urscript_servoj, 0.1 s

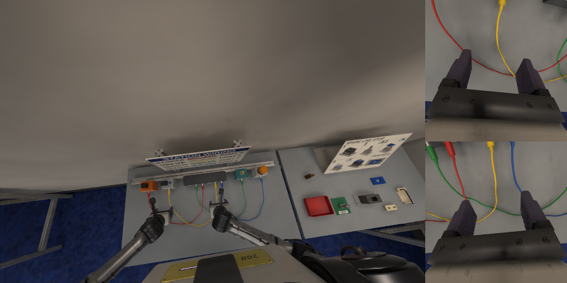R joints -16 15 -56 102 -23 -72 64, 171 -35 161, 33 0 -95, -2 -100 0, 72. L joints -24 44 -43 111 -6 -53 61, 176 268 161, 32 0 -95, -1 -100 0, 72. Torso joints 759. Base. Camera 215 -8 1032, 36 -5 -93, -14 -99 0
servoj([-0.2863, 0.2590, -0.9857, 1.7790, -0.4004, -1.2483, 1.1125]) # right
rq_move(58) # right
servoj([-0.4252, 0.7754, -0.7431, 1.9363, -0.1110, -0.9179, 1.0693]) # left
rq_move(59) # left
set_torso([0.759])
set_base([0.000, 0.000, 0.0000])

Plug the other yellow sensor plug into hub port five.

halt
